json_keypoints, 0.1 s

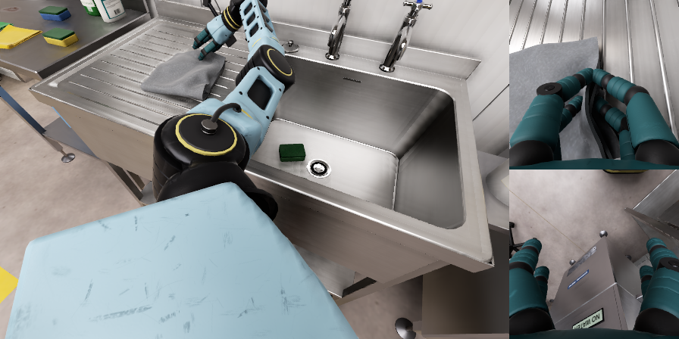R 418 -242 1033, 0 0 -100, 0 100 0, 112, tips 19 -66 131, 19 66 131, -19 66 131, -19 -66 131. L 172 833 941, -64 41 -66, 67 71 -21, 0, tips 18 4 132, 19 -6 133, -19 -18 132, -19 4 131. Camera 78 71 1301, 20 56 -80, 94 -34 0
{"right": {"points": [418.3, -241.6, 1153.2, 418.0, -307.6, 1033.3, 418.0, -175.9, 1033.1], "thumb": [18.6, -65.9, 131.1], "index": [18.6, 65.8, 131.2], "middle": [-18.6, 65.8, 131.2], "ring": [-18.6, -65.8, 131.2]}, "left": {"points": [248.0, 784.5, 1019.8, 178.3, 840.2, 939.0, 164.9, 825.9, 943.1], "thumb": [18.4, 3.9, 131.9], "index": [18.6, -6.2, 133.2], "middle": [-18.6, -17.7, 131.6], "ring": [-18.6, 3.9, 131.2]}}

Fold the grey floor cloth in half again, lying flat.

{"right": {"points": [418.2, -241.8, 1153.2, 418.0, -307.8, 1033.2, 417.9, -176.1, 1033.2], "thumb": [18.6, -65.8, 131.2], "index": [18.6, 65.7, 131.2], "middle": [-18.6, 65.7, 131.2], "ring": [-18.6, -65.7, 131.2]}, "left": {"points": [248.3, 785.8, 1014.4, 178.7, 841.5, 933.4, 165.0, 826.8, 937.7], "thumb": [18.4, -12.3, 123.3], "index": [18.6, 19.4, 118.4], "middle": [-18.6, 4.8, 121.9], "ring": [-18.6, -16.4, 119.1]}}
